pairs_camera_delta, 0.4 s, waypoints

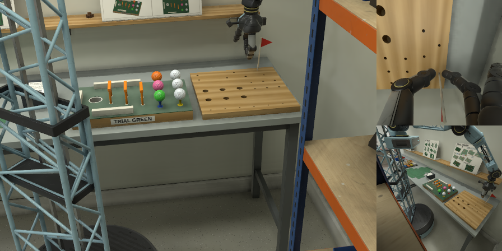R 256 -312 2022, 1 83 56, -13 -56 82, 13, tips 0 -20 175, 30 120 161, 0 16 177, -30 123 158. Base. Camera 832, -3 -87 -50

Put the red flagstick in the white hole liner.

position x=+23 y=+7 z=+15 rotation rx=+0.5 ry=+0.3 rz=-0.4 grip=+9 thumb thumb_x=+0 thumb_y=-3 thumb_z=+1 index index_x=+0 index_y=+5 index_z=-5 middle middle_x=+0 middle_y=+6 middle_z=+2 ring ring_x=+0 ring_y=+2 ring_z=-1 | base forward=+0 left=+0 turn_left=+0.0
